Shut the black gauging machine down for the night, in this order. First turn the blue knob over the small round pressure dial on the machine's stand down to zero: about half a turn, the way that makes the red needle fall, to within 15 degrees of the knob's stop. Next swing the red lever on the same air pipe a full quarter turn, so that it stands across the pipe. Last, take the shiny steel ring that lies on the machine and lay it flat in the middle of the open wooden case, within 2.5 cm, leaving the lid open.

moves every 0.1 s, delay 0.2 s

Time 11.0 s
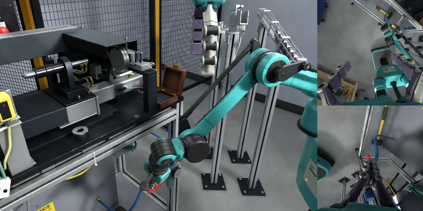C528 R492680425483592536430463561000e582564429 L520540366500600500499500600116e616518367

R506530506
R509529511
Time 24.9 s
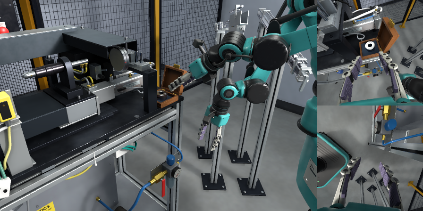C528 R550657464481598508444482581060e616518458 L519588455449566555573500568054e641509377

L504496495
hold
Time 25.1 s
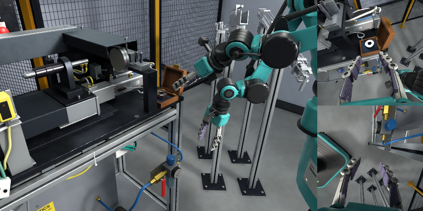C528 R550657464481598508444482581060e616518458 L522586452449566555573500568054e645508375

hold
hold
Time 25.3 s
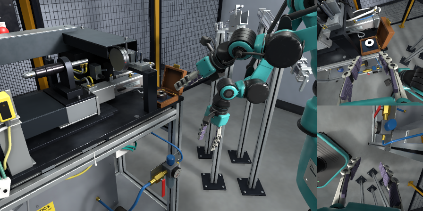C528 R550657464481598508444482581060e616518458 L523586451449566555573500568054e646507375

hold
hold
